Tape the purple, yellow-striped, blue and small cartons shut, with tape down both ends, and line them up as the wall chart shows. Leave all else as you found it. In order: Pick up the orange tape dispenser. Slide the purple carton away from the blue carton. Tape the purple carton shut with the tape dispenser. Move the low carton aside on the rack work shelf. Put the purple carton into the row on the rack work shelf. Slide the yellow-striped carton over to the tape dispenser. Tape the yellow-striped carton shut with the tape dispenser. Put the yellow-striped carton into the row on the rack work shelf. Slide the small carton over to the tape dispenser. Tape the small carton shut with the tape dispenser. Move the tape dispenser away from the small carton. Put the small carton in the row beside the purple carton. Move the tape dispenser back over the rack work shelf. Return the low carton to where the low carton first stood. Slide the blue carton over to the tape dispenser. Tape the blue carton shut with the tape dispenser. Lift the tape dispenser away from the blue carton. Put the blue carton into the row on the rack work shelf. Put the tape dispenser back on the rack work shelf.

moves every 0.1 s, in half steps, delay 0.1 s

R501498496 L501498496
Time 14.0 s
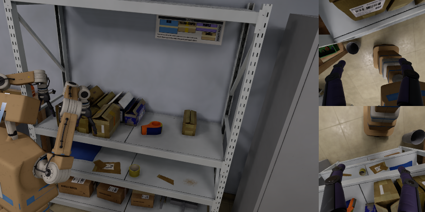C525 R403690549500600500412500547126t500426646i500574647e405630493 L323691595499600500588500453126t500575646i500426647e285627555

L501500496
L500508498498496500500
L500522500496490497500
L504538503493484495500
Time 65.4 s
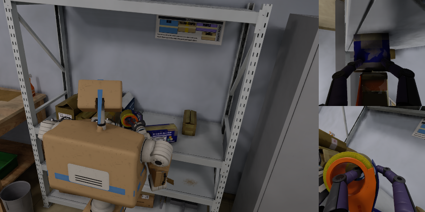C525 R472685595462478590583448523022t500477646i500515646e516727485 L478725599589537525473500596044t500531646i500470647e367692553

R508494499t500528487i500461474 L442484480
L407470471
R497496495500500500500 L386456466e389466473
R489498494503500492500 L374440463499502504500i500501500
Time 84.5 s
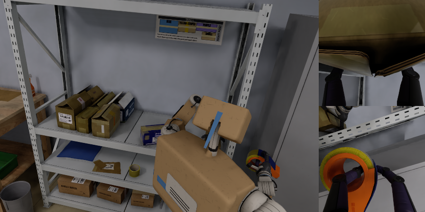C525 R651683498528492596528405484020t500477645i500514647e631727386 L613722590517570569403500524126t500574646i500426647e562641558

L499428496e492448487
L499398496e485422478
L497428495e491446481
L499472496
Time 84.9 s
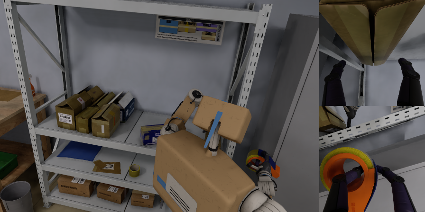C525 R651683498528492596528405484020t500477645i500514647e631727386 L613708590518570569403501524126t500574646i500427647e560632556

hold
hold
hold
L450486525500518500500t500499500i500501500
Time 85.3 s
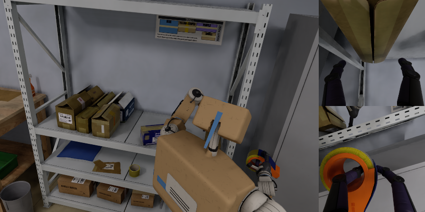C525 R651683498528492596529405484020t500477645i500514647e632727386 L613707590517570569403500524126t500574646i500427647e560629555

L404474553500536500500
L380472564500544498500
L381472560500544500500
L388476551500542500500
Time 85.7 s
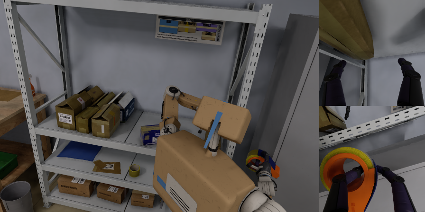C525 R651683498527492596528405484020t500477645i500514647e632727386 L594703601534570563412500547126t500573646i500428647e528633564

L395482542500538500500
Re502498502 L384488533502536500500e371648454
L374496519502532500500e399622440
L368500508502526500500e418576434
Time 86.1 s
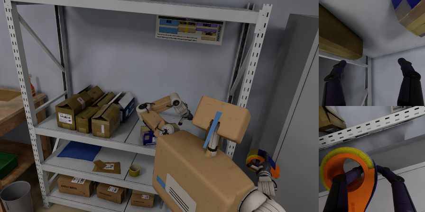C525 R651683498528492596528405484020t500477645i500514647e632727386 L571700609550570550429501570126t500573646i500428647e491662560

L369504498500526502500e425540431
L370506492500524502500e433514432
L370504490500524502500e438486435
L368504490500524502500e442460436
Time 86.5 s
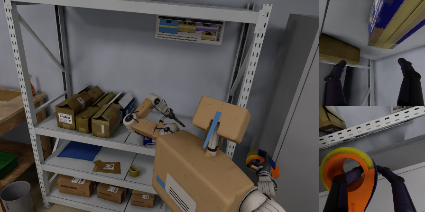C525 R651683498527492596528405484020t500477645i500514647e632727386 L543701608559570540443501582126t500573646i500428647e474673545

L372504491500522502500e454442449
L376504491500522500500e469430459
L384502492500522500500e483424479
L398502492502520502500e497432495
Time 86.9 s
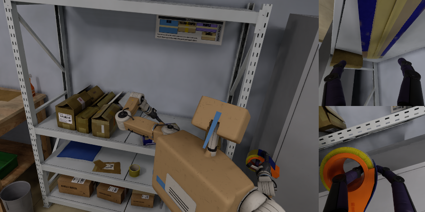C525 R651683498528492596528405484020t500477645i500514647e632727386 L516703606565570529458501591126t500573646i500428647e464663533

L416502493502516500500e509442507
Rt500528488i500462476 L435502491500512500500
L448500493500508502500
L465498493500506502500
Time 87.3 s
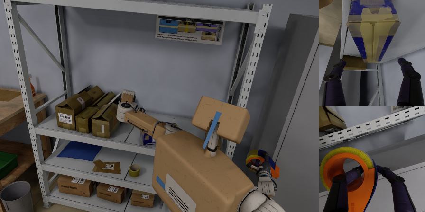C525 R651683498528492596528405484020t500477645i500514646e632727386 L500704605568570522469500595126t500573646i500428647e465650533

L476498495500504500500
hold
hold
L501496496
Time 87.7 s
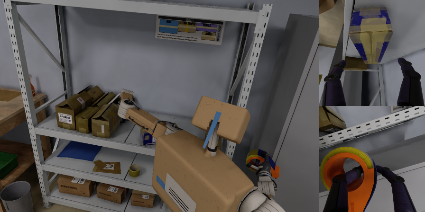C525 R651683498528492596528405484020t500477646i500514646e632727386 L495704604568570521471500596126t500573646i500428647e467646535

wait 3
L500498498
hold
hold
L501498496
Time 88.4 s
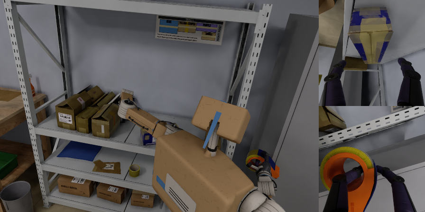C525 R651683498528492596528405484020t500477646i500514646e632727386 L495704604568570521471500596126t500573646i500428647e467646535

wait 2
L539522507
L574548516
L570556518
L541552510
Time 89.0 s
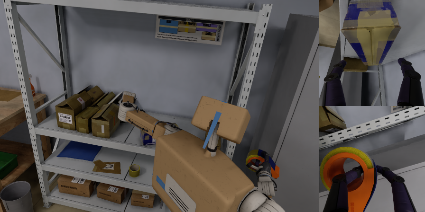C525 R651683498528492596528405484020t500477646i500514646e632727386 L503710606569570520471501596126t500573646i500428647e467652536

L524552503
L514548500
L504528499
L501508496
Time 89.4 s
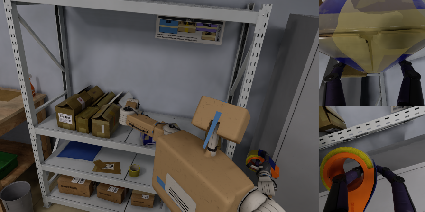C525 R651683498528492596528405484020t500477646i500514646e632727386 L510721609569570520471500596126t500573646i500428647e467660538

hold
hold
hold
hold
L498496498
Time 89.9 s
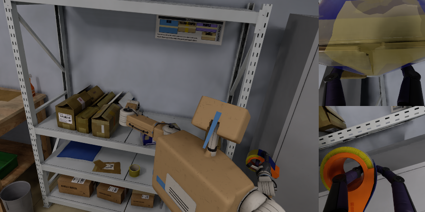C525 R651683498528492596528405484020t500477646i500514646e632727386 L510723609568570521471500596126t500573646i500428647e467660538

hold
L498496498
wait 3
Lt500495500i500505500
hold
Lt500495500i500505500
Lt500497500i500504500
Lt500497500i500505500
Lt500497500i500504500
Lt500497500i500504500
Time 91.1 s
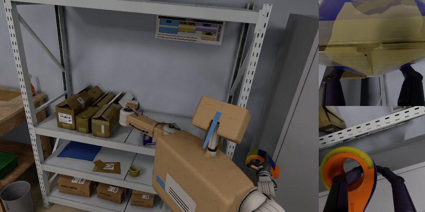C525 R651683498528492596528405484020t500477646i500514646e632727386 L510723609568570521471500596110t500565646i500438647e467660538

Lt500497500i500504500
Lt500497500i500504500
Lt500497500i500504500
Lt500497500i500504500
Lt500497500i500504500
Lt500497500i500499500
Lt500493501i500512501
Lt500484501i500526500
Lt500477500i500539497
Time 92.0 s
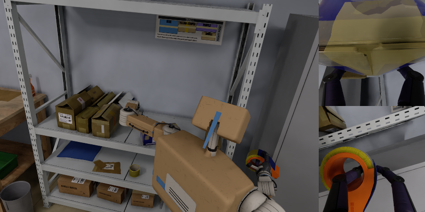C525 R651683498528492596528405484020t500477646i500514646e632727386 L510723609568570521471500596098t500558646i500444647e467660538

Lt500477500i500537497
Lt500475500i500538496
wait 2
L500494498
hold
L500490498
L501484496
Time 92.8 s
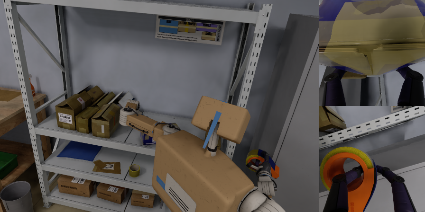C525 R651683498528492596528405484020t500477646i500514646e632727386 L510723609568570521471500596095t500557646i500446647e467660538

L501480496
L500476498
L499472496
L501470496500502500500
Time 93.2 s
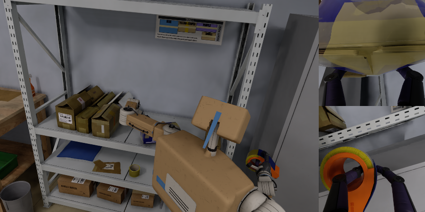C525 R651683498528492596528405484020t500477646i500514646e632727386 L510719609568570521471500596095t500557646i500446647e467658538

L501474496
hold
hold
L500496498
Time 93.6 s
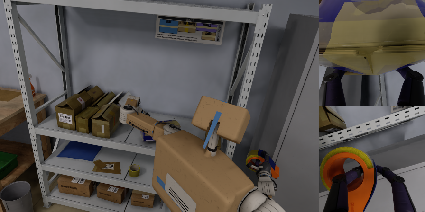C525 R651683498528492596528405484020t500477646i500514646e632727386 L510715609568570520471500596095t500557646i500446647e467656538

hold
hold
L494496525502488500500
L491496549502478500500
L495496536500484500500
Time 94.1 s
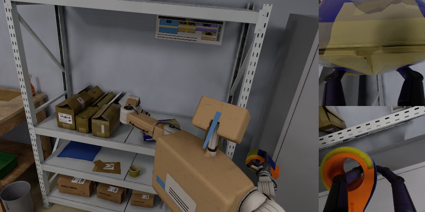C525 R651683498528492596528405484020t500477646i500514646e632727386 L509715613567570524466500594095t500557646i500446647e468657539

hold
hold
hold
hold
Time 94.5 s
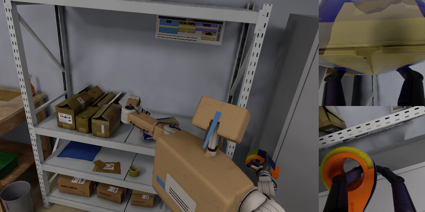C525 R651683498528492596528405484020t500477646i500514646e632727386 L509715616566570527462500592095t500557646i500446647e469657541

L500496498
B500502497
B498507487
B495515474
B493523461
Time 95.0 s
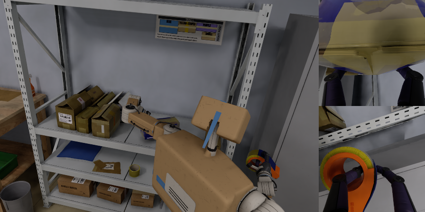C525 R652683497529492595528406484020t500477646i500514646e630727386 L511715618566570526463500593095t500557646i500446647e470657543

B492531449
B491537440
B490541433
B490544428
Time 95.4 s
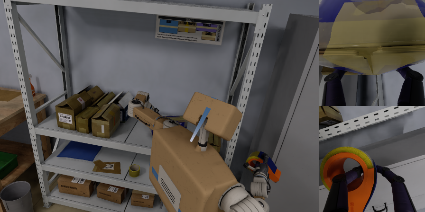C525 R650683493543492590526405480020t500477646i500514646e613727385 L529715632569570516477500597095t500557646i500446647e478657564

B489547423
B489545425
B490545427
B491540435
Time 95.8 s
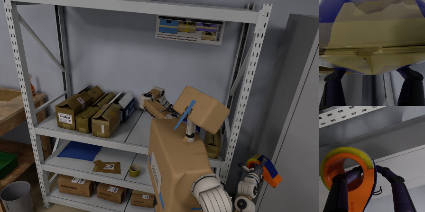C525 R647683486561492579520405475020t500477646i500514646e587727389 L559715649571570501499500600095t500557646i500446647e495657594

B491536441
B492529452
B494521464
B496514477
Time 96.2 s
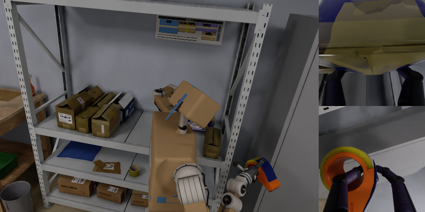C525 R643683481575492566515405471020t500477646i500514646e566727397 L588715657570570487518500598095t500557646i500446647e514657616

B499507492
B502512499
B505524501
B507534500
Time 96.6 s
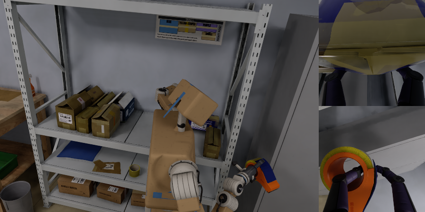C525 R643683480577492564515406470020t500477646i500514646e564727400 L592714658570570486520500598095t500557646i500446647e517657619

B506534500
B504525501
hold
hold
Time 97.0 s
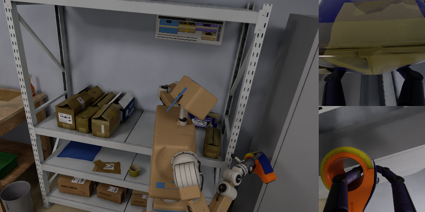C525 R646683497577493564515405471020t500477646i500514646e567727413 L595717674569570485520501598095t500557646i500446647e520657633

hold
hold
hold
hold
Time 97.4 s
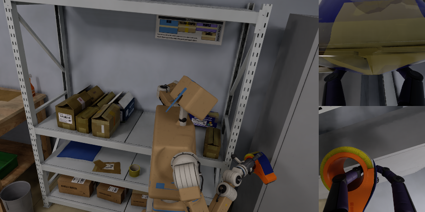C525 R646683495577492564515406471020t500477646i500514646e567727413 L595715672570570486520500598095t500557646i500446647e519657633

hold
hold
hold
hold
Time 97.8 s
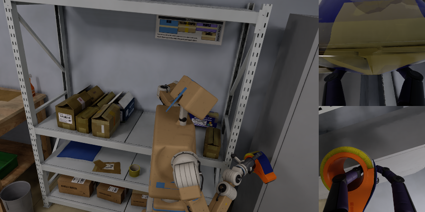C525 R646683495577492564515405471020t500477646i500514646e567727413 L595715673570570486520500598095t500557646i500446647e519657633

L540496518
L580494537
L580506533
L539524513500500500500
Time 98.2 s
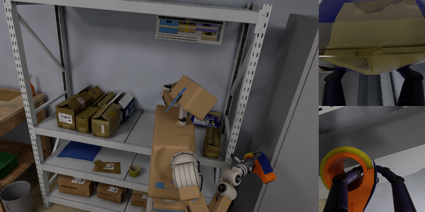C525 R646683495577492564515405471020t500477646i500514646e567727413 L605715678570570485521500598095t500557646i500446647e536656636

L506528503
L494528499
L496522497
L499510496
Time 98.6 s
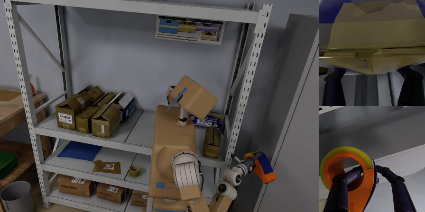C525 R646683495577492564515405471020t500477646i500514646e567727413 L608721679570570485521500598095t500557646i500446647e537659636

hold
hold
hold
Lt500488501i500519500
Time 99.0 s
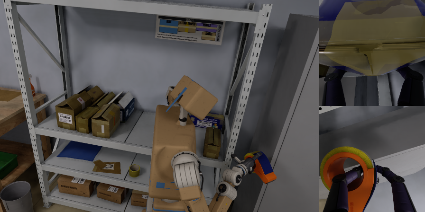C525 R646683495577492564515405471020t500477646i500514646e567727413 L608723679570570485521500598095t500557646i500446647e537659636

Lt500501500i500500501
Lt500502500i500498500
Lt500504500i500496500
Lt500507500i500493500
Lt500507500i500492500
Lt500504500i500495500
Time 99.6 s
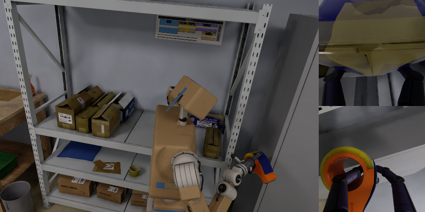C525 R646683495577492564515405471020t500477646i500514646e567727413 L608723679570570485521500598105t500562646i500440647e537659636

hold
Lt500499500
hold
L497490495512500498500
L495478493533500494500
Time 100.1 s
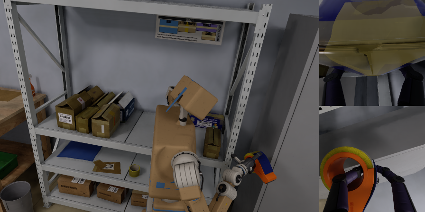C525 R646683495577492564515405471020t500477646i500514646e567727413 L608723679570570485520500598114t500566646i500436647e537659636

L493468489550500489500
L496470485556500488500e405526475
L507480481556500488500
L529488478558500486500
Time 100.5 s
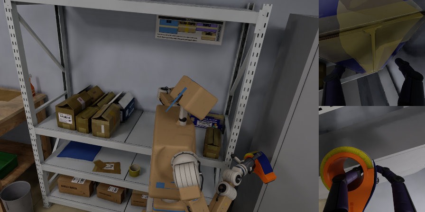C525 R646683495577492564515405471020t500477646i500514646e567726413 L608718678574566511519463591113t500565646i500435647e514664631

L540494485552500487500
L533500513536500491500
L522504533521500495500
L511502538
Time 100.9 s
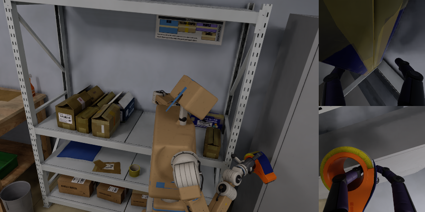C525 R646683495577492564515405471020t500477646i500514646e567726413 L615718678578555530516436575114t500565646i500435647e512667630

L504498529502500498500
L500496514
L497484495i500501500
L490458470498500500500e481498493
